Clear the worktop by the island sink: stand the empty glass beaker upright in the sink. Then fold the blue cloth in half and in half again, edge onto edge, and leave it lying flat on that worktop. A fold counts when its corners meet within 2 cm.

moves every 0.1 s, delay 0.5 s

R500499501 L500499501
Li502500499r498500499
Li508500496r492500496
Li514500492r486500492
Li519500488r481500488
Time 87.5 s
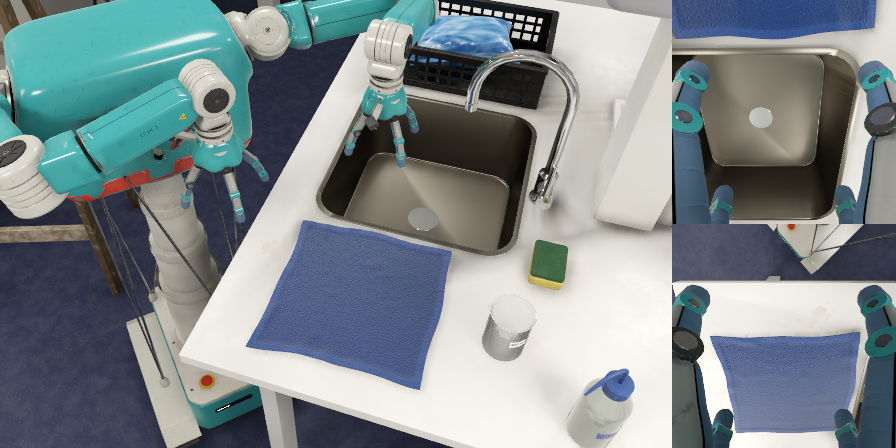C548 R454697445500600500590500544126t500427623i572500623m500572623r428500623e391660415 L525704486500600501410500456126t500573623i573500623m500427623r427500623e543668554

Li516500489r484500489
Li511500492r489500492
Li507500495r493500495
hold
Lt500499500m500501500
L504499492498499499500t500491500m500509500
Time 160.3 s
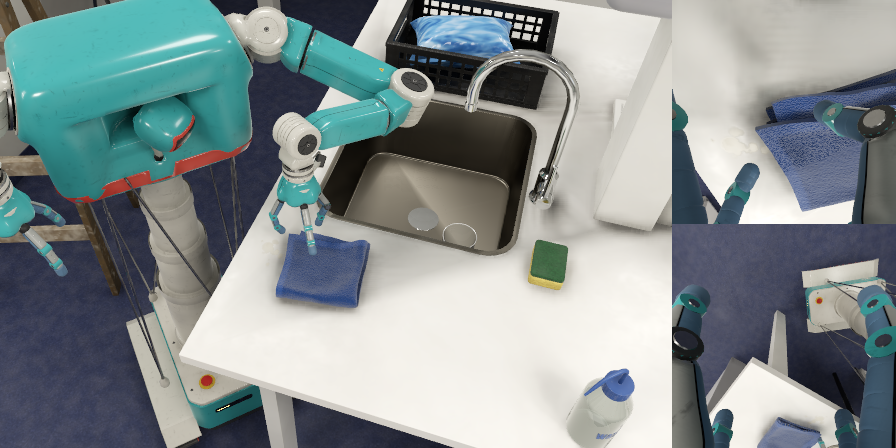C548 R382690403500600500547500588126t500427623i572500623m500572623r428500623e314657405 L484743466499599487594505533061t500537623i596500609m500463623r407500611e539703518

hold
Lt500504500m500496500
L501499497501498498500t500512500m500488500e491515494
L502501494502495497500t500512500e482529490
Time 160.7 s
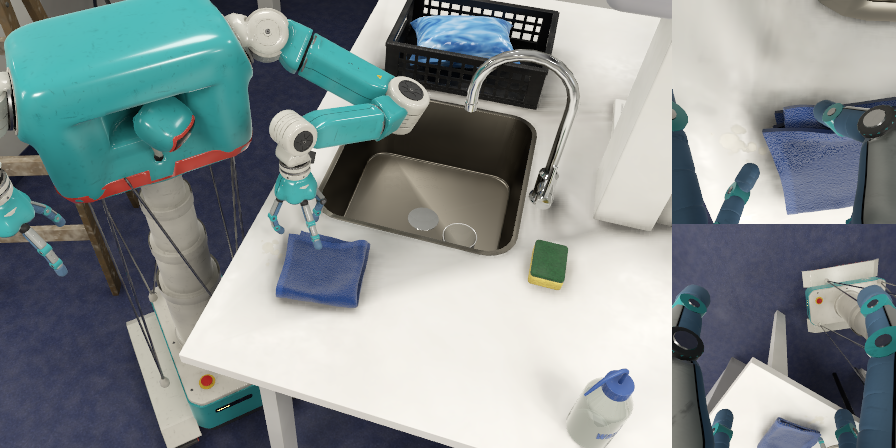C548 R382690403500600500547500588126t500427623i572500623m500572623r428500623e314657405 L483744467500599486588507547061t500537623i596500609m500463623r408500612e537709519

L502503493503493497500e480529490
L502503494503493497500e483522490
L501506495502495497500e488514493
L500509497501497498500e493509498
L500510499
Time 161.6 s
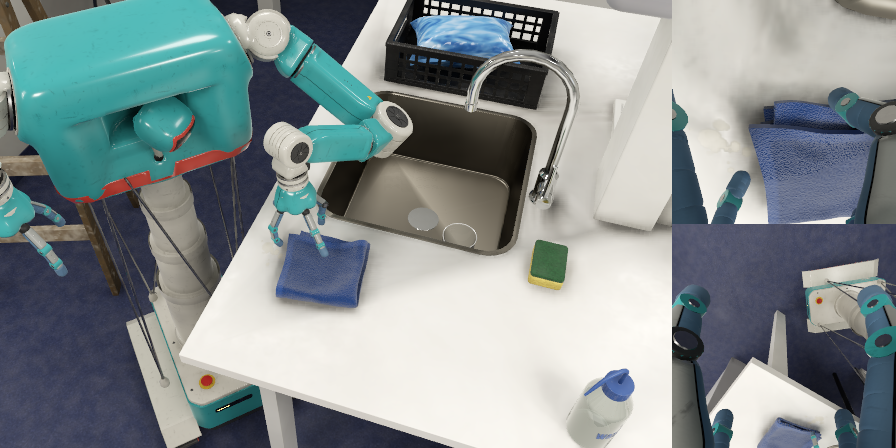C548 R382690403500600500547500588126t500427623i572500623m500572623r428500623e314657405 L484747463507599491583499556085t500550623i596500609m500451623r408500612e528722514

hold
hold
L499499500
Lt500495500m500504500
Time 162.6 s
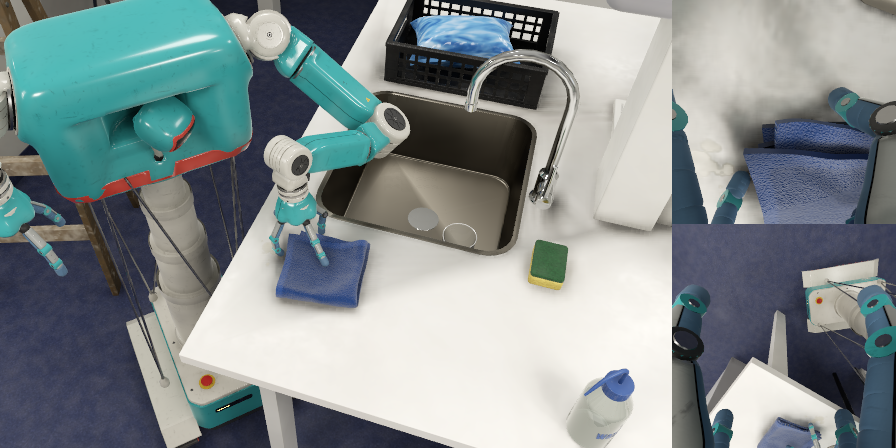C548 R382690403500600500547500588126t500427623i572500623m500572623r428500623e314657405 L484753463507599491583499556082t500548623i596500609m500452623r408500612e528724517

Lm500505499
Lt500490497i498500501m500516496r498500498
Lt500484494i496500504m500525491r501500501
Lt500484494i493500505m500524491r503500503
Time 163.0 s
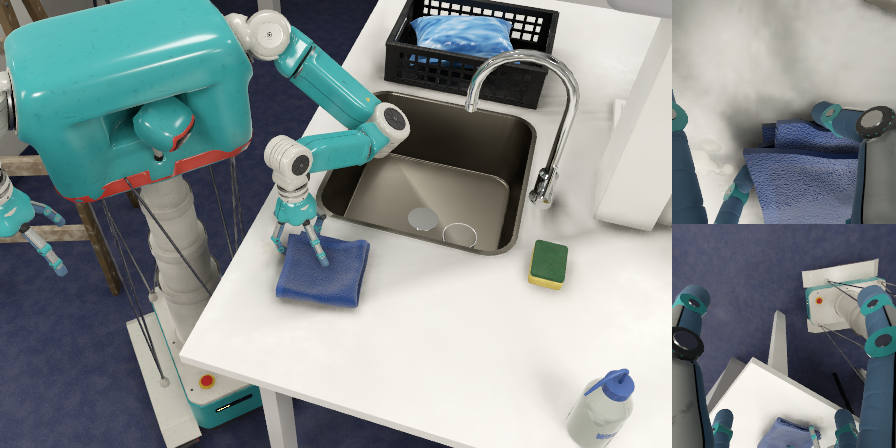C548 R382690403500600500547500588126t500427623i572500623m500572623r428500623e314657405 L484753463507599490583500556058t500535623i596500609m500464623r408500612e528724517

Lt500491498i494500505m500512496r504500503
Lt500499502i495500504m500500502r505500503
Lt500503503i494500504m500494505r504500503
Lt500503503i496500503r504500502
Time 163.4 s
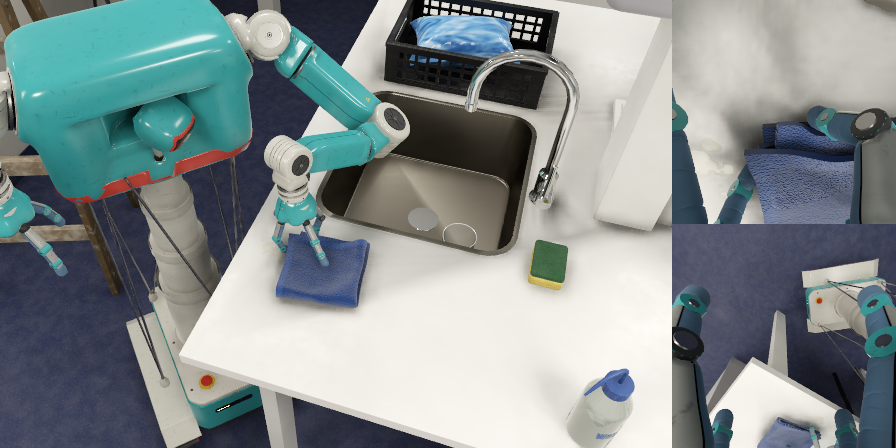C548 R382690403500600500547500588126t500427623i572500623m500572623r428500623e314657405 L484754463507599491583500556042t500528622i594500610m500472622r408500612e528724517

Lt500501502i498500502m500496503
Lr499500499
Li501500499m500498502r499500499
Lt500501501i503500498m500498502r497500498
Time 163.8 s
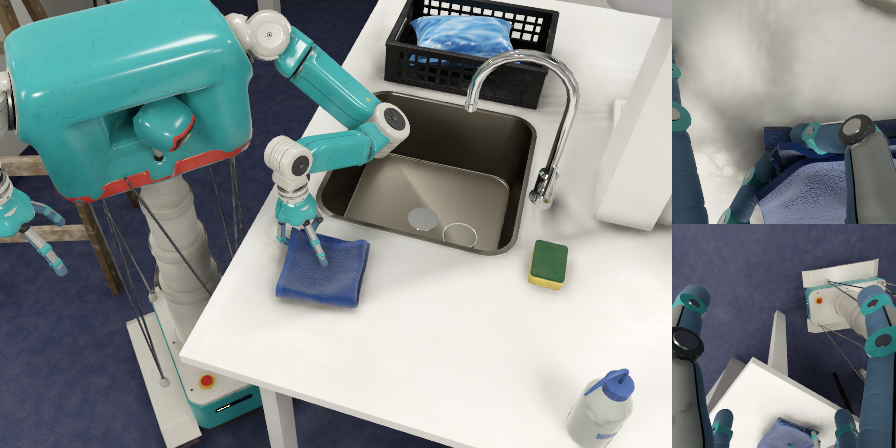C548 R382690403500600500547500588126t500427623i572500623m500572623r428500623e314657405 L484754463507599491583499556016t500517619i590500614m500487617r413500616e528724517

Li504500497m500497502r496500497
Lt500502501r496500497
L500499501t500508502i503500497m500491503r495500497
L500498501t500521502i503500497m500478503r494500496
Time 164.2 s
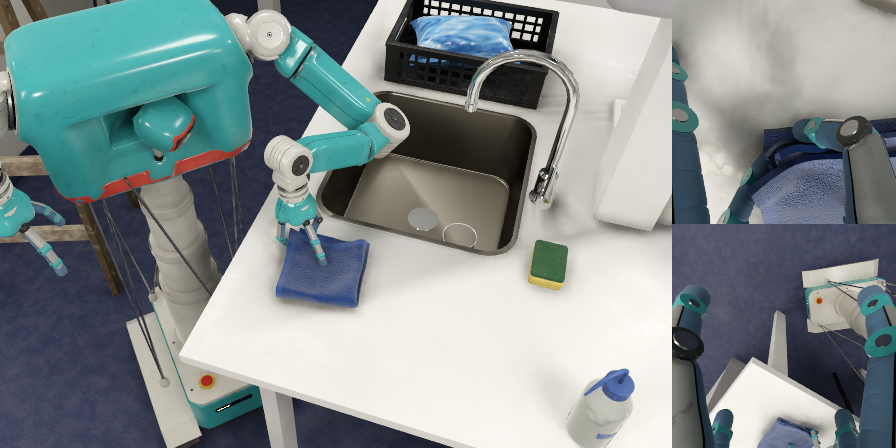C548 R382690403500600500547500588126t500427623i572500623m500572623r428500623e314657405 L484753463507599491583499556021t500518622i589500615m500484621r414500617e528724517

Lt500529501i503500497m500469502r494500495
Lt500525500i505500495m500470501r496500496
L499499501m500473499
Lm500479497r498500498
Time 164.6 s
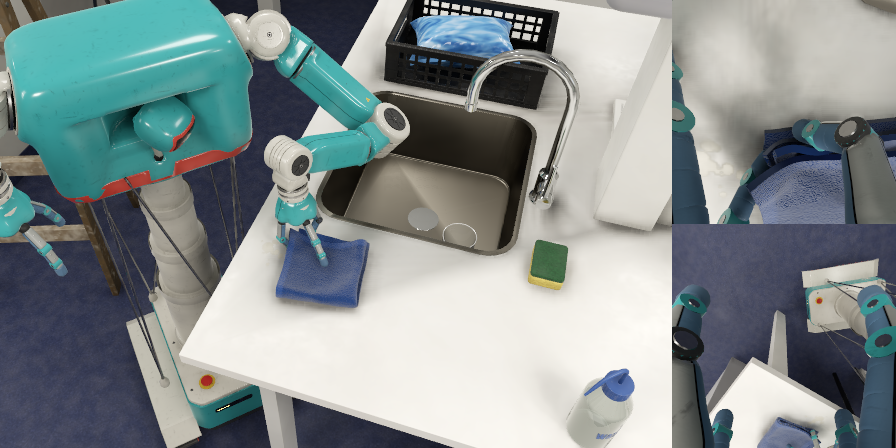C548 R382690403500600500547500588126t500427623i572500623m500572623r428500623e314657405 L484753463507599491583499556021t500518622i591500613m500483621r411500614e528724517

Lm500485497r498500498
Lr498500498
Lm500499500
Lm500507502r496500496
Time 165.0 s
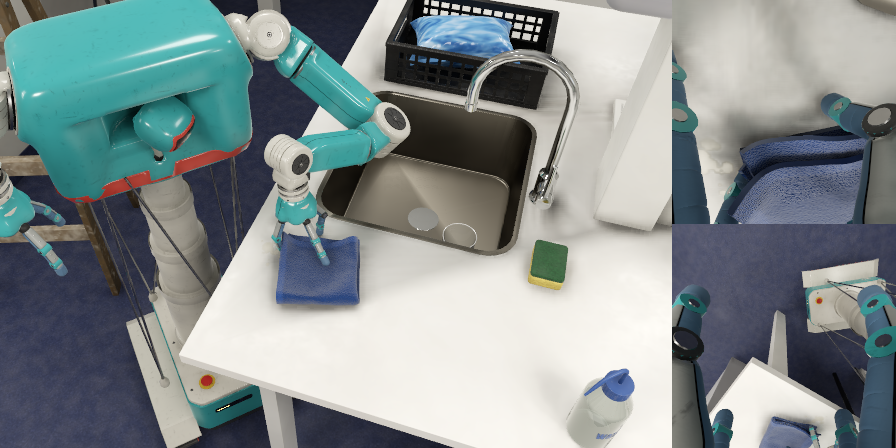C548 R382690403500600500547500588126t500427623i572500623m500572623r428500623e314657405 L485753463507599491583500556080t500548624i591500613m500454624r407500612e528724517

Lm500509502
hold
Lm500505501
Lm500504501
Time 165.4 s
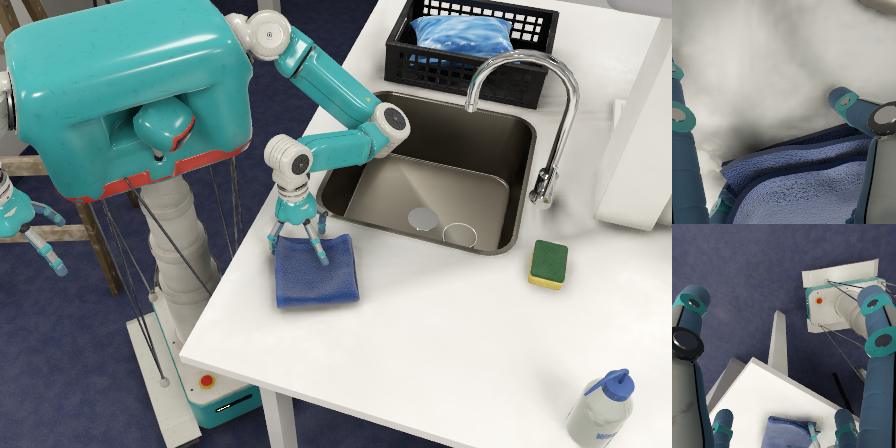C548 R382690403500600500547500588126t500427623i572500623m500572623r428500623e314657405 L484753464507599491583499556096t500550624i592500612m500441621r408500613e528724517

L500498500t500508500m500494501
L500496500t500517499m500483500e502496497
L500495501t500516500m500477499e504492497
L499496501
Lt500507500m500494499
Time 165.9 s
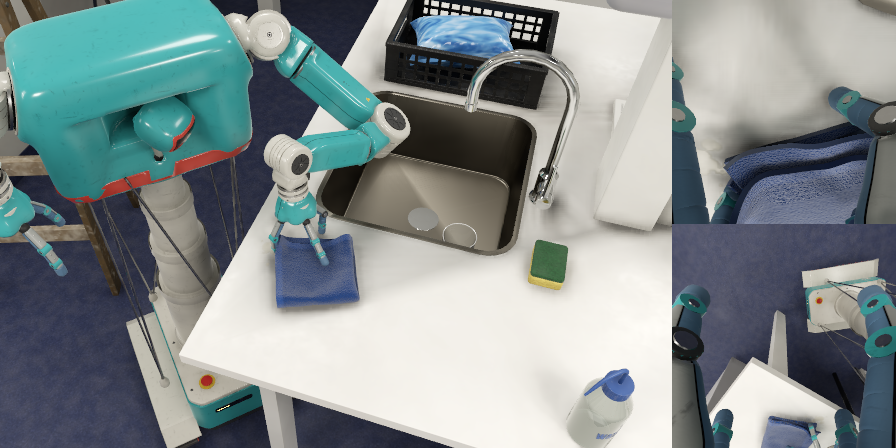C548 R382690403500600500547500588126t500427623i572500623m500572623r428500623e314657405 L484753463507599491583499556088t500550624i592500612m500449623r408500612e528724517

Lm500501500
Lt500502500
Lm500502500
Lm500501500
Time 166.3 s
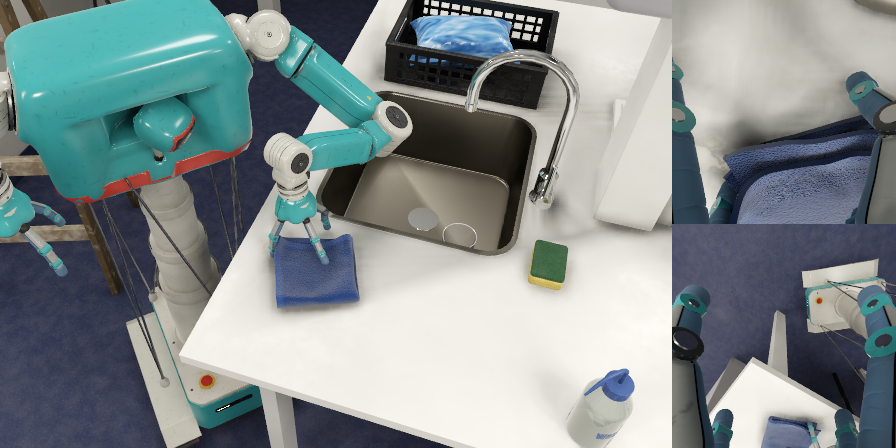C548 R382690403500600500547500588126t500427623i572500623m500572623r428500623e314657405 L484752463507599491583499556125t500567623i592500612m500429623r408500612e529722516

hold
hold
L497497502500503500500
L493494503500508500500
L488492503500512500500e503491492
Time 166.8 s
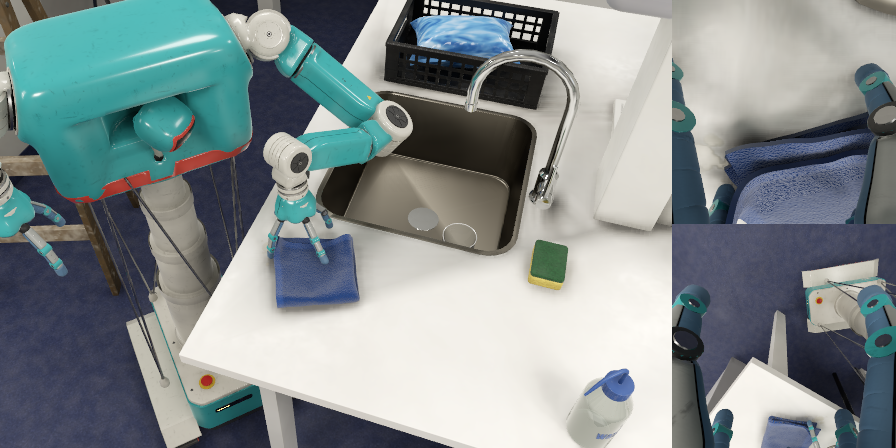C548 R382690403500600500547500588126t500427623i572500623m500572623r428500623e314657405 L484752463507599491583499556126t500570623i592500612m500431623r408500612e529722516

L486492504500514500500e506485490
L489493504500512499500e506485491
L492495503500509500500e504489494
L495496502500505500500e502494496
hold
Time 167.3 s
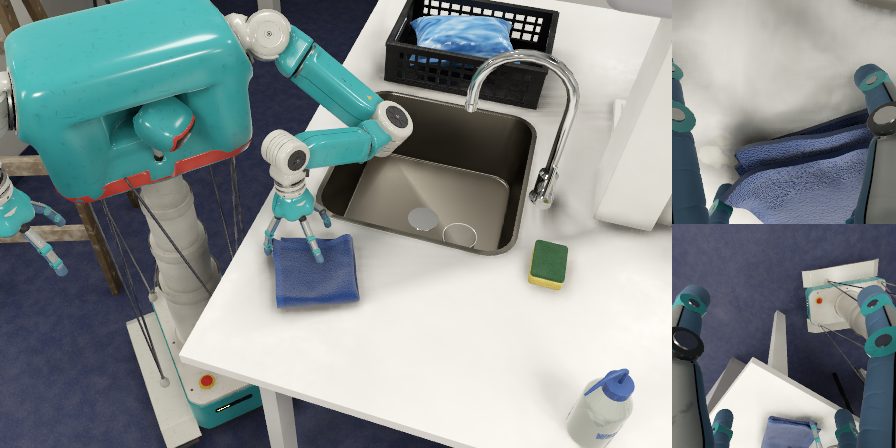C548 R382690403500600500547500588126t500427623i572500623m500572623r428500623e314657405 L481750464506599490588499547126t500570623i592500612m500431623r408500612e529720514

hold
hold
L503493499500504500500t500492500m500509500
L507486497500508500500t500488500m500512500e510481500
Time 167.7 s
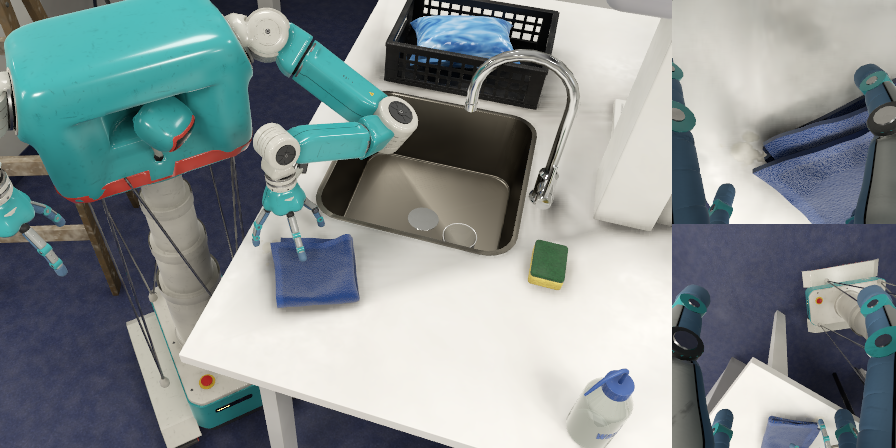C548 R382690403500600500547500588126t500427623i572500623m500572623r428500623e314657405 L478748465505599489594499535126t500570623i592500612m500431623r408500612e531716512

L512484496500513499500m500512500e514471501
L514486495501516498500t500492500m500504500e513474503
L515491495501517497500t500498500
L515495494501518496500t500501501i503500497m500508501r497500497
L514498494501518496500t500504500i504500496m500503500r496500496
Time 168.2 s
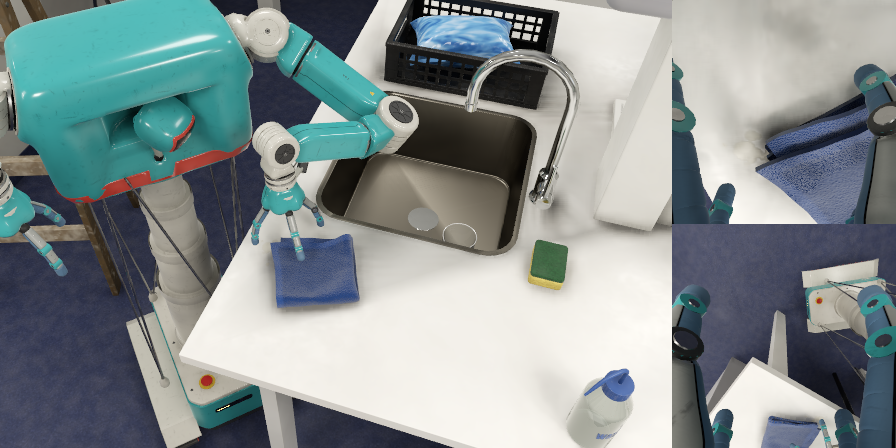C548 R382690403500600500547500588126t500427623i572500623m500572623r428500623e314657405 L478747465505599489595499532123t500569624i592500612m500432623r408500612e531715511

L514498494502517496500t500498499
L511499496501513497500t500494500i504500497m500506500r496500497
L508499497501510498500t500486499i501500499m500518499r499500499
L504499499500506499500t500498500i504500497m500502500r496500497
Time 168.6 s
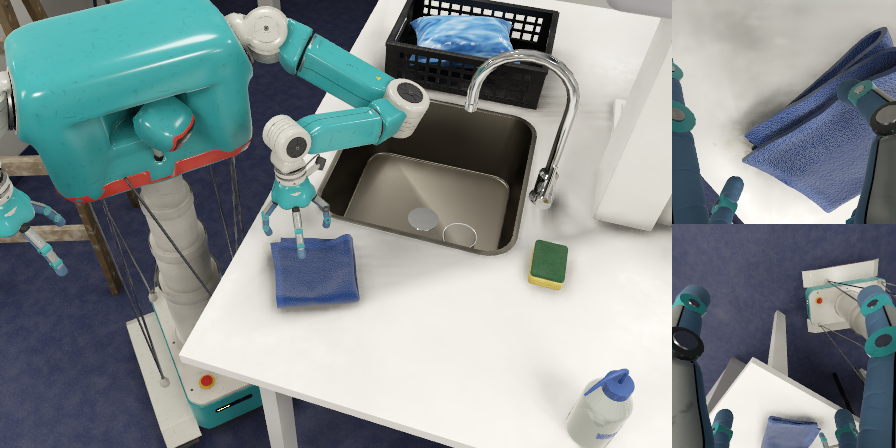C548 R382690403500600500547500588126t500427623i572500623m500572623r428500623e314657405 L484742463505599489599496511101t500557624i592500612m500442623r408500612e536704512

Lt500502499m500494499
L500499501
hold
L500500501m500497500
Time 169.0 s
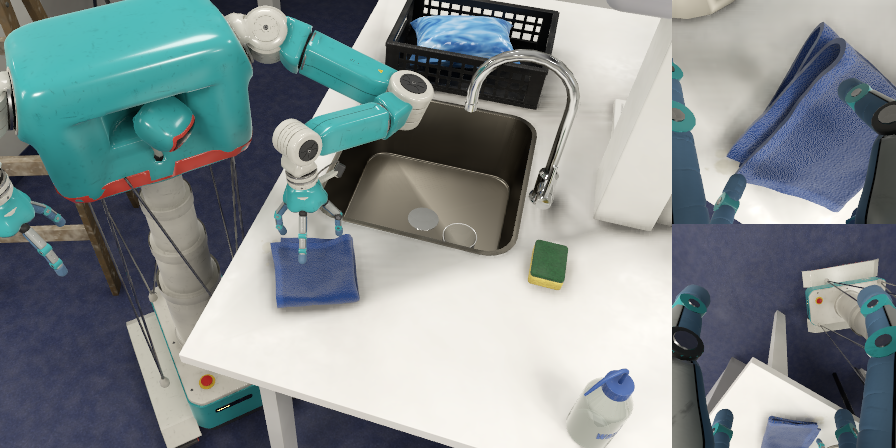C548 R382690403500600500547500588126t500427623i572500623m500572623r428500623e314657405 L490742460507599490599491487097t500556624i593500612m500446624r407500612e538701513

L499506500t500501500
L499512500
L500514500
L500513501
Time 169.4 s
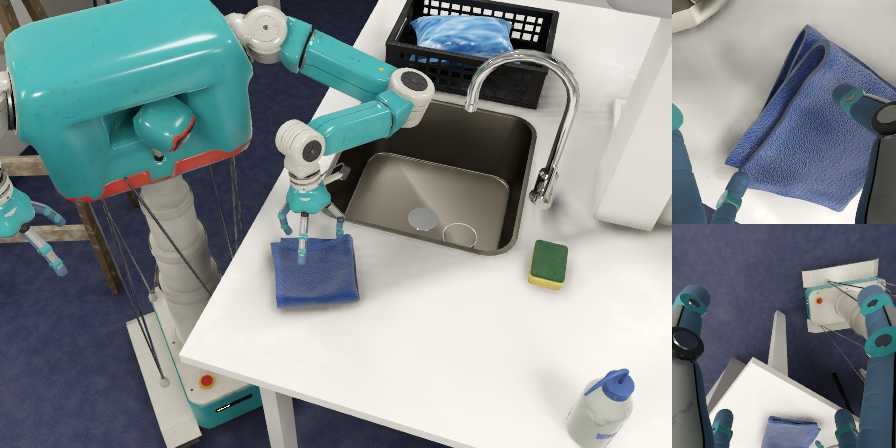C548 R382690403500600500547500588126t500427623i572500623m500572623r428500623e314657405 L491742460508599489598490481094t500554623i596500609m500447623r404500609e539700514

L500508501
hold
L500500500
hold
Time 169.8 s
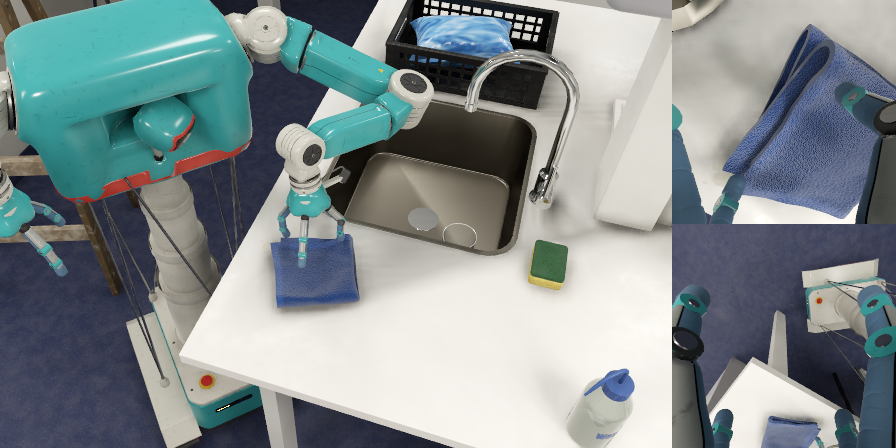C548 R382690403500600500547500588126t500427623i572500623m500572623r428500623e314657405 L491746459508599490598490482097t500555623i596500609m500445623r404500609e538702515

L500500500
hold
L499500501
L499500501
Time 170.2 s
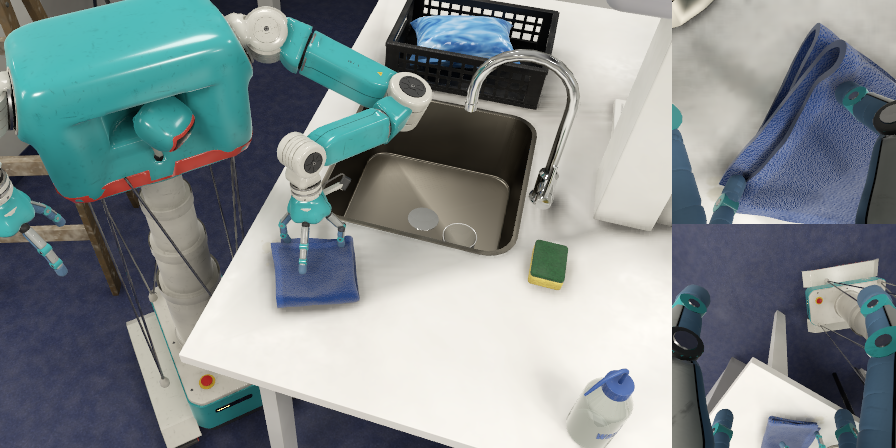C548 R382690403500600500547500588126t500427623i572500623m500572623r428500623e314657405 L491749460508599489598490482097t500555623i596500609m500445623r404500609e538704516

hold
hold
L500494501
L500490501500500499500
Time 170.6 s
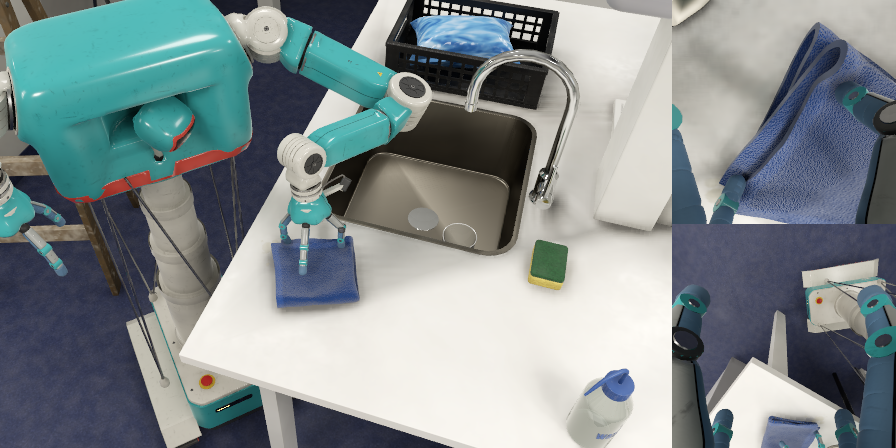C548 R382690403500600500547500588126t500427623i572500623m500572623r428500623e314657405 L491749459508599489598490482097t500555623i596500609m500445623r404500609e538704516

L501492502500502498500
L501497503500503497500
L500502503
L500506502
L500508501
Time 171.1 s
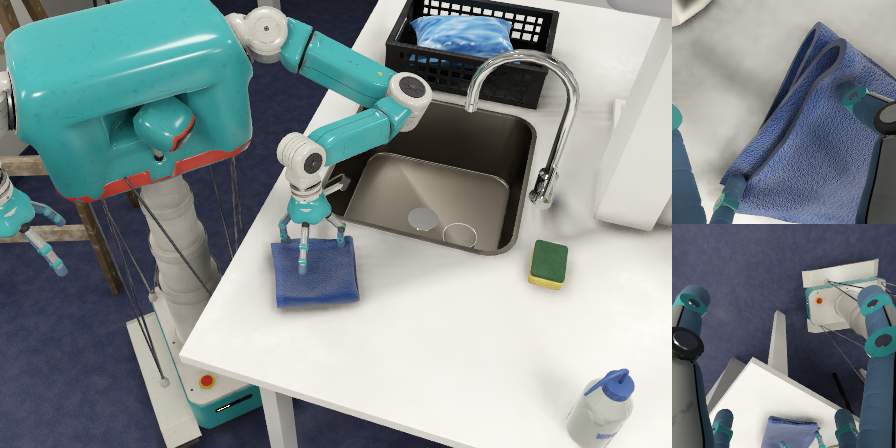C548 R382690403500600500547500588126t500427623i572500623m500572623r428500623e314657405 L491748459508599489598490482097t500555623i596500609m500445623r404500609e538703515

L500507500
L499504500
hold
hold
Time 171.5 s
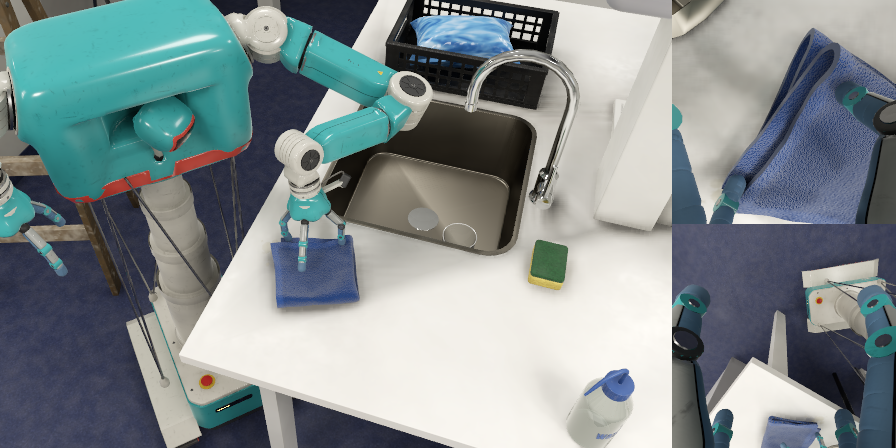C548 R382690403500600500547500588126t500427623i572500623m500572623r428500623e314657405 L492748460510599489597487479097t500555623i596500609m500445623r404500609e538703515

L500500501t500503500m500496500
L502500501t500508500m500489500
L504499500500500501500m500487499
L505499500500499501500m500488499
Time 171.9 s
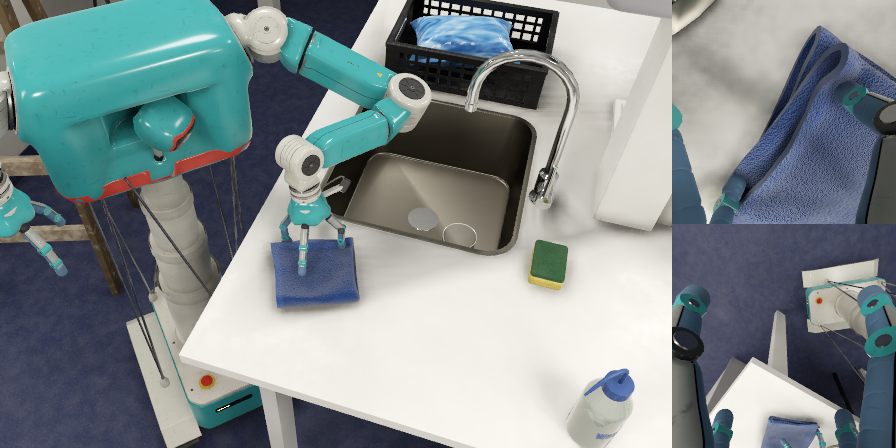C548 R382690403500600500547500588126t500427623i572500623m500572623r428500623e314657405 L492751460510599489597488479097t500555623i596500609m500445623r404500609e538704516

L505500500500499501500m500491499
Lm500494499
hold
Lm500499499
hold
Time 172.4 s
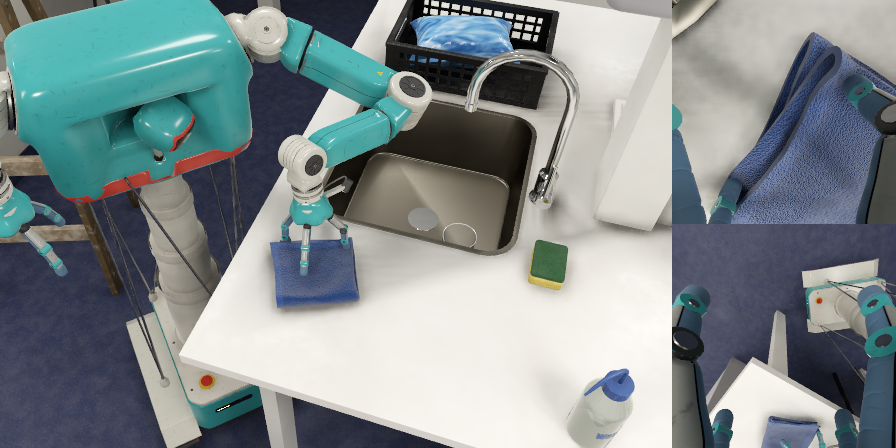C548 R382690403500600500547500588126t500427623i572500623m500572623r428500623e314657405 L493751460509599489597489479111t500562623i596500609m500437623r404500609e538704517

Lt500496501m500505502
Lt500492501i497500502m500512503r503500502
L500498500500500499500t500489502i495500504m500517504r505500504
L500497500499500496500t500489501i495500504m500519503r505500504
L499497501498500492500i495500504r505500504
L498495502498499488500t500498500i495500504m500506501r505500504
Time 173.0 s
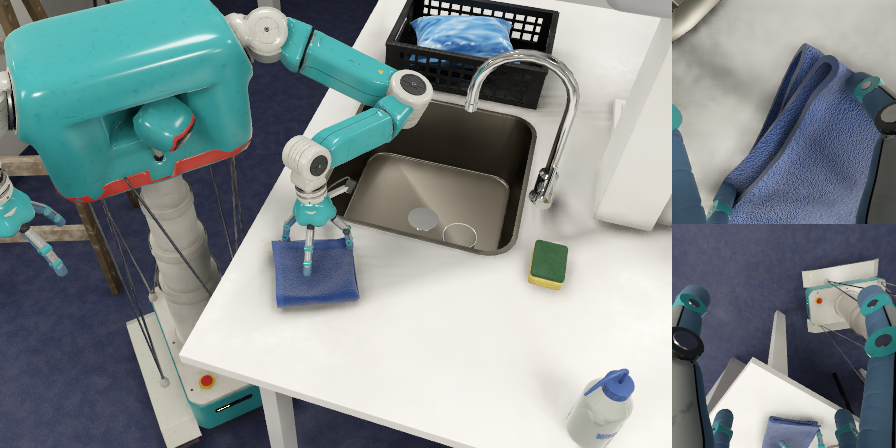C548 R382690403500600500547500588126t500427623i572500623m500572623r428500623e314657405 L494751460508599489597490480118t500563623i596500609m500432622r404500609e539704518

L497495502498496487500t500501499i495500504m500500499r505500504
L500499504498491491500i494500504m500497499r506500504
L501501507499487496500t500511499i508500494m500488497r492500494
L501502508500488499500t500512499i509500493m500485497r491500493
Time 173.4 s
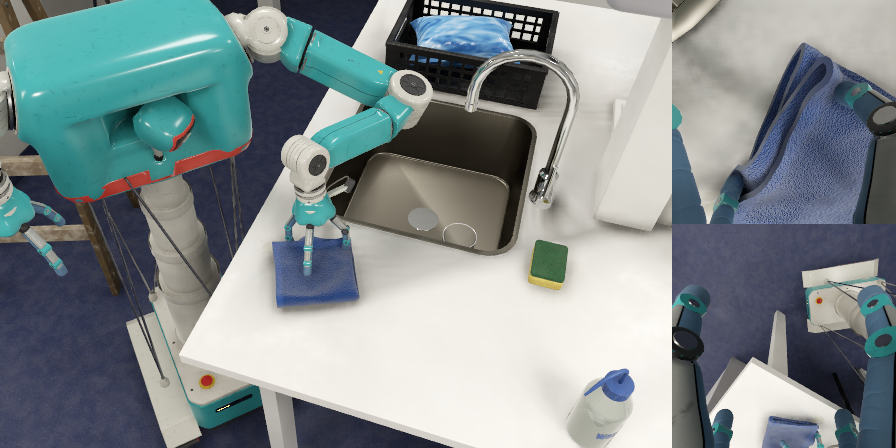C548 R382690403500600500547500588126t500427623i572500623m500572623r428500623e314657405 L494750460512599488597486480092t500552625i592500612m500446626r408500612e538704516

L500499499500503500500t500511499m500484497
Li504500496m500484497r496500496
Lm500486497
Lt500501500r499500499
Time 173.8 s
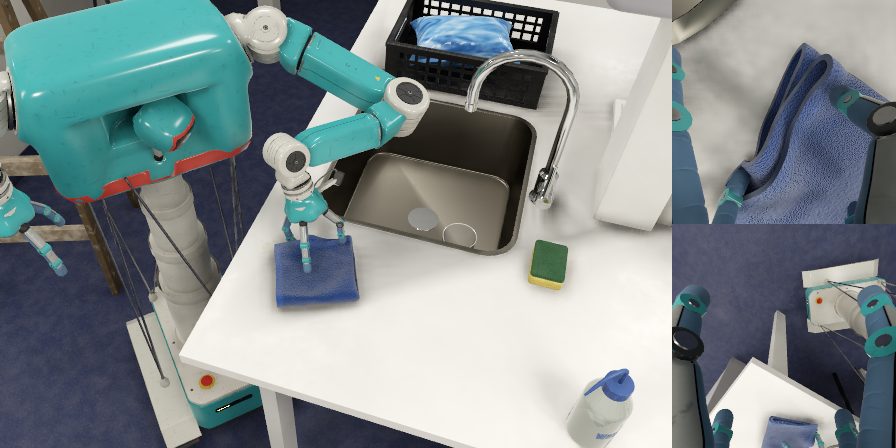C548 R382690403500600500547500588126t500427623i572500623m500572623r428500623e314657405 L493749461526596488596473489090t500552624i586500616m500448625r414500617e536705511

Lt500499500
Lt500499500m500497499
Lm500499500
Lm500500501
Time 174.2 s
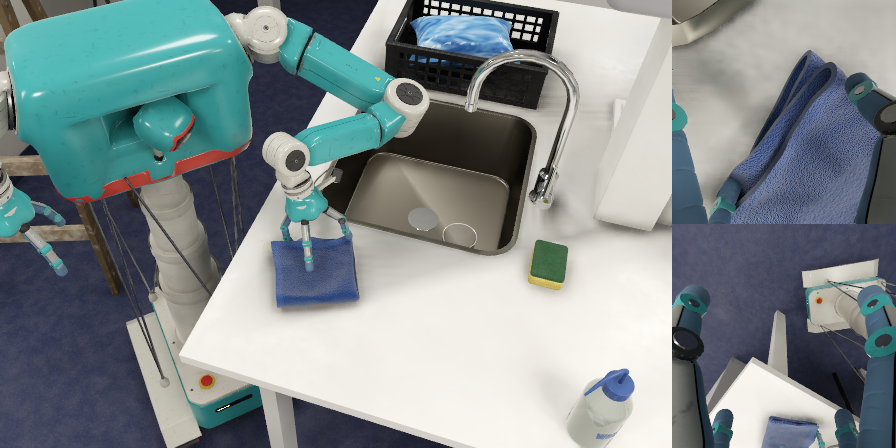C548 R382690403500600500547500588126t500427623i572500623m500572623r428500623e314657405 L494749461526596488596473489115t500564623i595500609m500435622r405500610e536705512

Lm500501501
L499500501t500497500m500507501
L496501500500502498500t500490500m500515501
L493501500500504496500m500515501
L491500500499504494500t500492500m500515501
L492501500500504495500t500496500m500508501
L495502500501504500500t500497500m500506501
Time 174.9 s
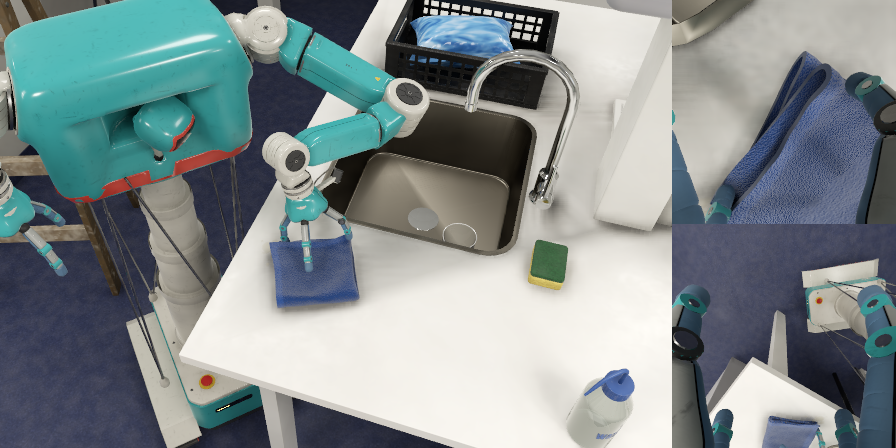C548 R382690403500600500547500588126t500427623i572500623m500572623r428500623e314657405 L494749461526596488596473489119t500563623i596500608m500431622r404500608e536705512

L498503500501503505500t500503501m500504501
L500505500502502509500t500499501i499500501m500513500r502500502
L502504500503502511500t500498500i501500500m500500501r500500499
L503502500502501510500t500497499m500504500r500500499
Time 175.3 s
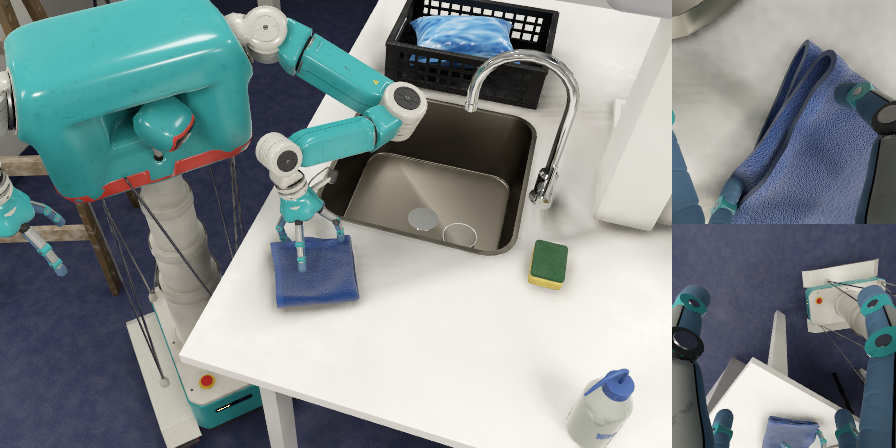C548 R382690403500600500547500588126t500427623i572500623m500572623r428500623e314657405 L491749461529594486594468484094t500553623i596500608m500446622r404500608e534706508

L502501500501501508500t500497499m500494500
Lt500499500m500494500
L500499500m500493500r498500498
L500499500500500500500r498500498
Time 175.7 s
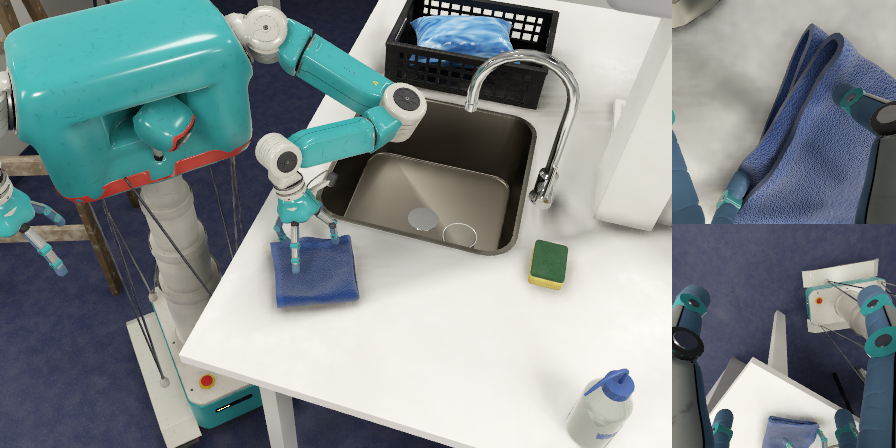C548 R382690403500600500547500588126t500427623i572500623m500572623r428500623e314657405 L489750460520597487595478480085t500553624i596500609m500455623r404500609e536706512

Lr498500498
Lr498500498
Lr498500498
Lt500499500m500501500r496500496
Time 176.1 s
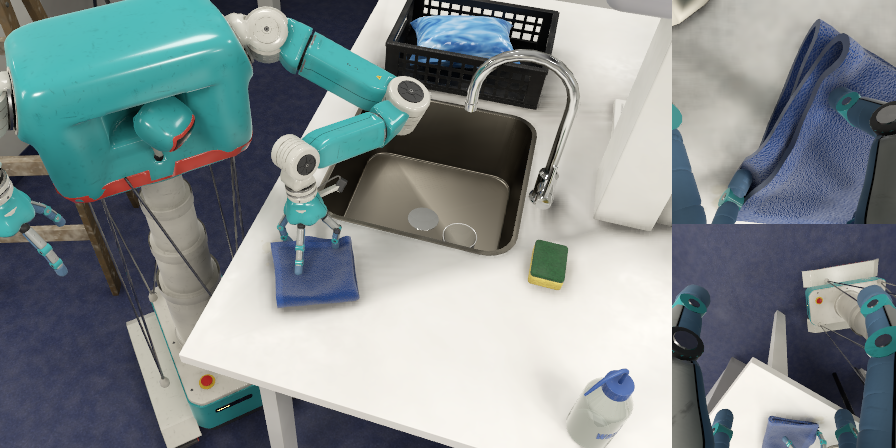C548 R382690403500600500547500588126t500427623i572500623m500572623r428500623e314657405 L490751460510599489597487478085t500550623i597500608m500452623r407500611e537706515

L499501501501500501500t500495500i498500502m500508500r496500497
L500502500501501502500t500491499i495500504m500514499r499500499
L500501500t500490499m500515499r503500502
L500500501500500501500t500492499i495500504r506500504
Lt500493500i495500504m500507500r505500504
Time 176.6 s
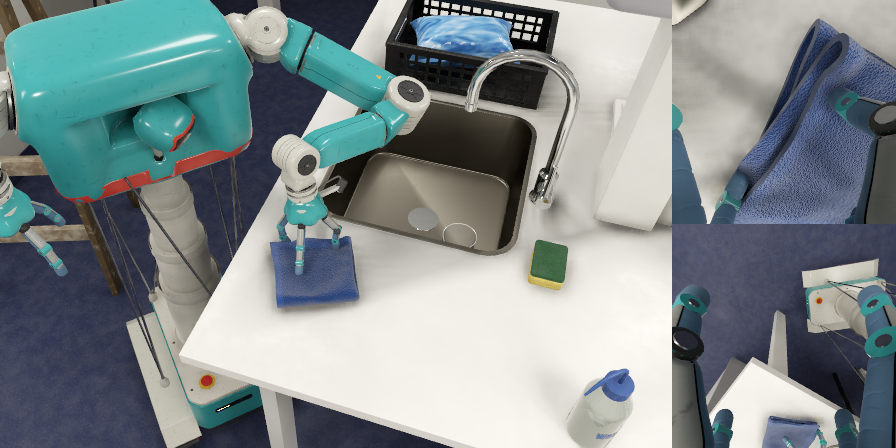C548 R382690403500600500547500588126t500427623i572500623m500572623r428500623e314657405 L490751460510599489597488478087t500550623i597500608m500449623r409500613e537705515

L500500500i495500504r506500504
Lt500496500i495500504m500502500
Lt500497500i498500501r500500499
Li501500499
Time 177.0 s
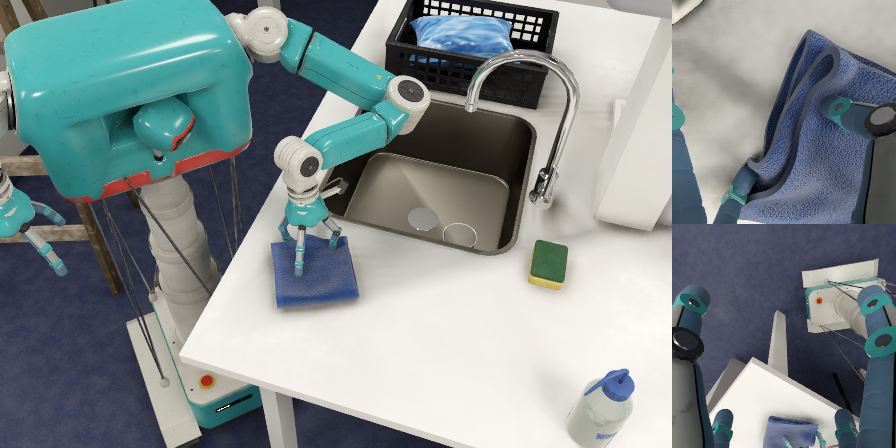C548 R382690403500600500547500588126t500427623i572500623m500572623r428500623e314657405 L490752460508599490597490477065t500541622i592500612m500462622r410500614e537706515

Li503500497r495500497
L499500501i504500497m500500501r495500497
Li504500497m500499501r496500497
Lr497500498
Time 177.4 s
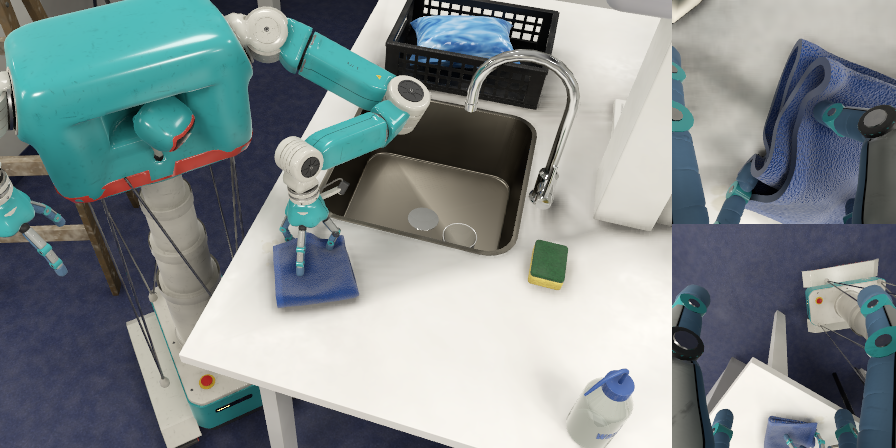C548 R382690403500600500547500588126t500427623i572500623m500572623r428500623e314657405 L490752460508599490597490478058t500537623i587500616m500465622r415500617e537706516

Li503500498r497500498
hold
Lr499500499
L500500500i501500499r498500498
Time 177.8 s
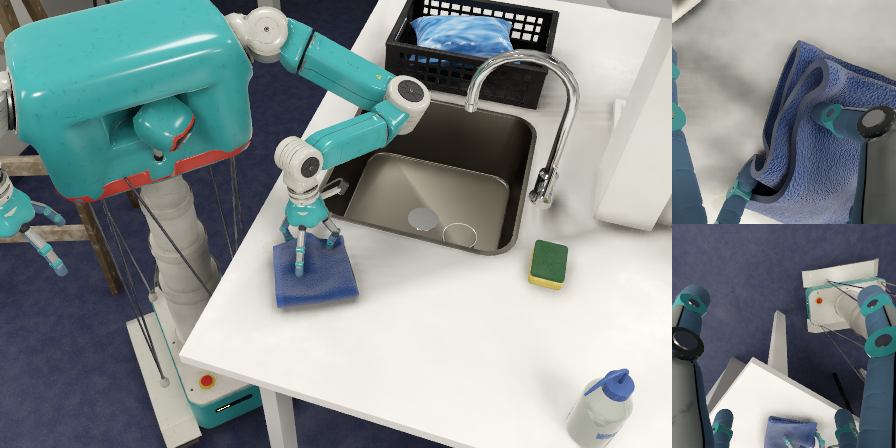C548 R382690403500600500547500588126t500427623i572500623m500572623r428500623e314657405 L490752460508599489597490478057t500536623i591500613m500466623r410500613e537706516

L501500500t500505501m500493501
L502500500500500501500t500517502i502500498m500481502r497500497
L504500500500500502500t500526501i503500498m500472501
L506500500501500502500t500524499m500472499r498500498
L507500499t500521497m500474497
L506501499500500501500t500515497m500480496r496500496
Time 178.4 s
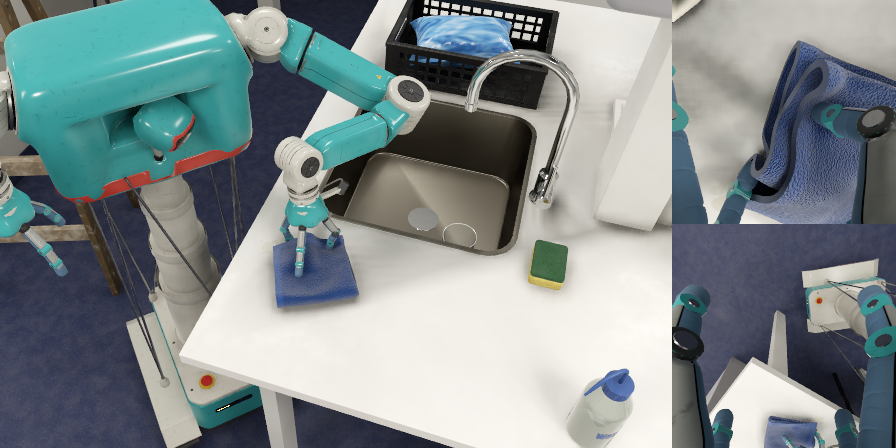C548 R382690403500600500547500588126t500427623i572500623m500572623r428500623e314657405 L490752460508599489597490478057t500536623i593500611m500466623r408500612e537706516

L503500500t500511497i501500499m500484496
Lm500489497
Li502500498m500495498
Lt500501499m500505501
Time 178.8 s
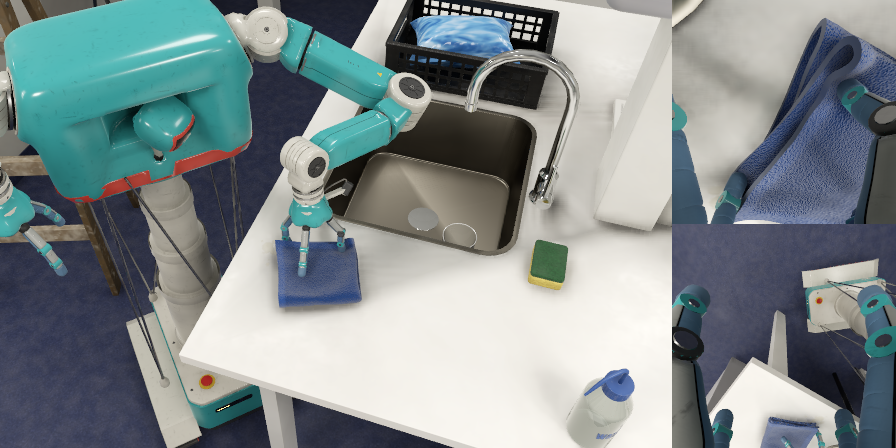C548 R382690403500600500547500588126t500427623i572500623m500572623r428500623e314657405 L492752459505599490597493478108t500562623i595500609m500441624r408500612e538705517

Lt500491503i501500499m500510504
Lt500482504i499500500m500519506r498500498
Lt500475504i497500502m500527505r501500500
Lt500476502i495500504m500530503r503500502
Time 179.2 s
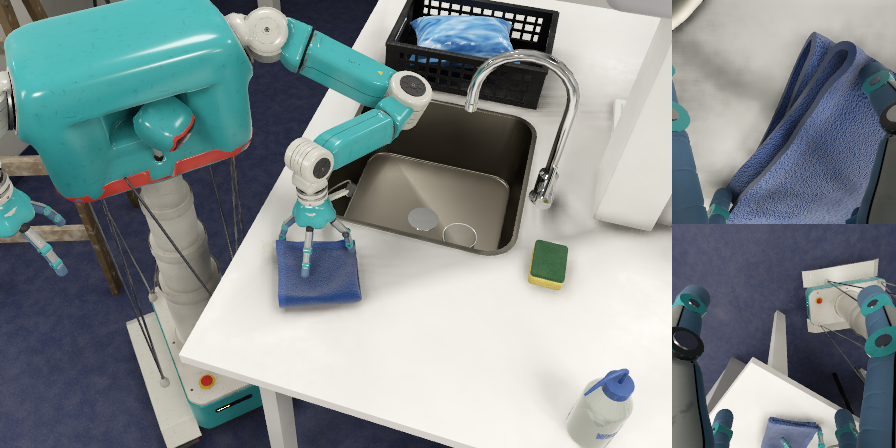C548 R382690403500600500547500588126t500427623i572500623m500572623r428500623e314657405 L493752459504599490597493477126t500573621i595500610m500425621r408500612e538705518

Li495500504m500524501r504500503
Lt500493500i497500503m500511500r503500502
Lt500498499i498500502m500502498
Lt500489497i498500501m500506496r501500500
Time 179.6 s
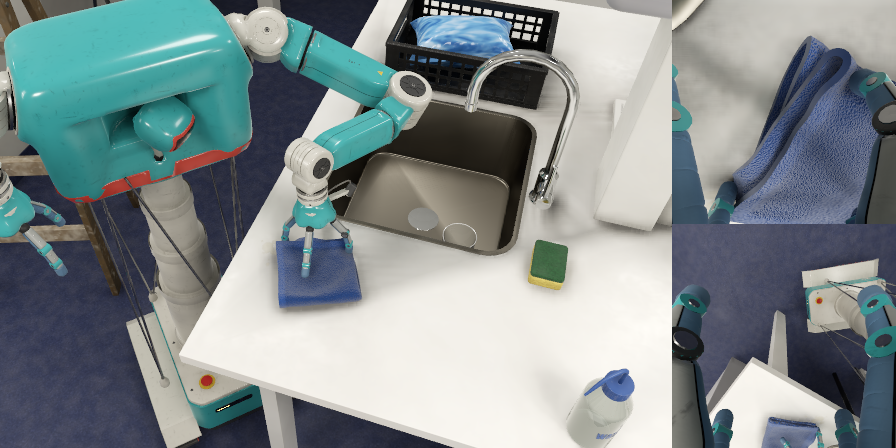C548 R382690403500600500547500588126t500427623i572500623m500572623r428500623e314657405 L493752459504599490597493477112t500562624i593500611m500437624r408500612e538705518

L500500501t500490497m500504496r499500499
Lt500488498i501500499m500505497r496500497
Li505500497m500503499r494500496
Li507500495m500501500r492500495
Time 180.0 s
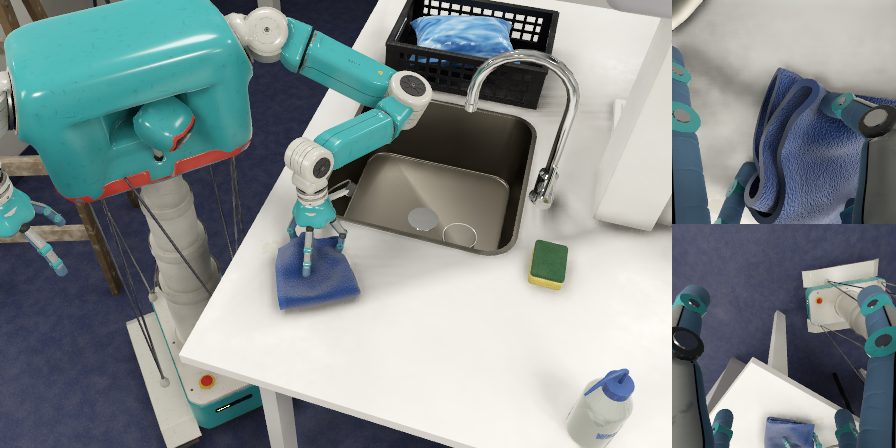C548 R382690403500600500547500588126t500427623i572500623m500572623r428500623e314657405 L493752459504599490597493478070t500544625i586500617m500461626r416500618e538705518

Li508500494r492500494
Li507500495r493500494
Lt500499501i507500495r494500496
Li506500495r497500498
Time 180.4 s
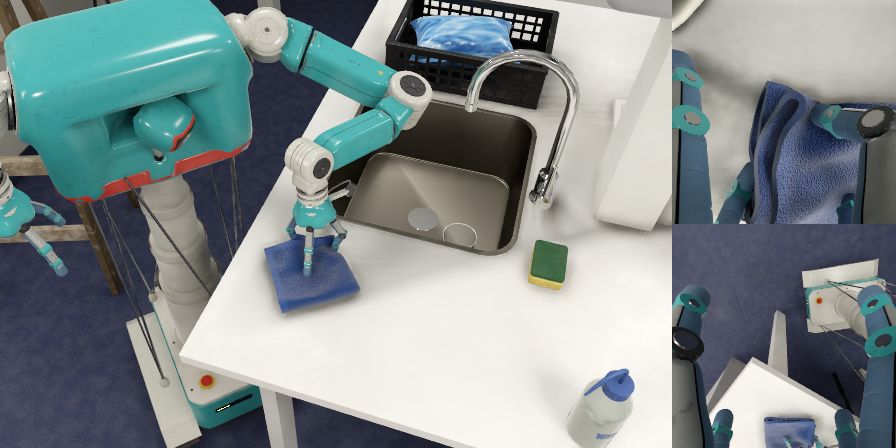C548 R382690403500600500547500588126t500427623i572500623m500572623r428500623e314657405 L493752459505599490597493478053t500532622i583500619m500466622r418500619e538705518

Li505500496m500499501r498500499
Lr499500499
Lt500506502m500493502
Lt500524504i503500497m500478503r497500497
